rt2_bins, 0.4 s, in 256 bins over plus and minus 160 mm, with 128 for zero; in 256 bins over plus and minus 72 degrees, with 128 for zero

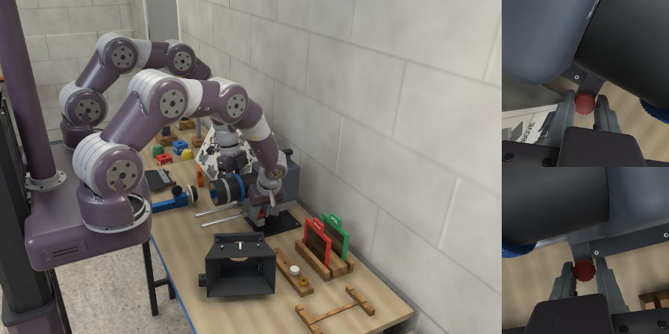R 494 12 106, 2 38 -93, 100 -8 -1, 27. L 492 174 107, 8 -23 -97, -95 -31 0, 27. Base. Camera -10 -920 823, 40 79 -47, 89 -45 1

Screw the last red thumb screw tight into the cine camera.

0 126 128 128 128 128 128 183 130 128 128 128 128 128 184 128 128 128
